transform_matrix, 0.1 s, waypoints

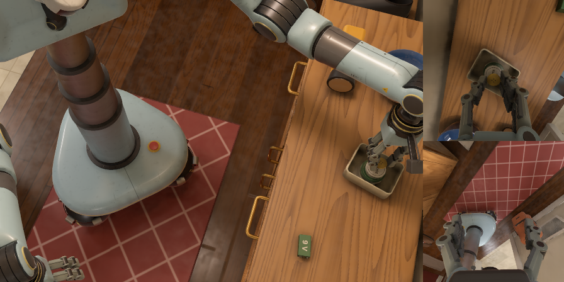R 512 -241 822, -2 0 -100, 0 -100 0, 104. L 615 500 898, 13 -10 -99, -50 -87 2, 27. Camera 787 -3 1847, -37 19 -91, 46 89 0
right matrix: 1.000 0.000 -0.024 0.512 0.000 -1.000 0.001 -0.241 -0.024 -0.001 -1.000 0.822; gripper: 0.104
left matrix: 0.857 -0.498 0.130 0.615 -0.489 -0.867 -0.096 0.500 0.161 0.019 -0.987 0.898; gripper: 0.027

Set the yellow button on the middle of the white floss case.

right matrix: 1.000 0.000 -0.016 0.512 0.000 -1.000 -0.002 -0.241 -0.016 0.002 -1.000 0.823
left matrix: 0.857 -0.498 0.131 0.615 -0.489 -0.867 -0.096 0.500 0.161 0.018 -0.987 0.878; gripper: 0.025
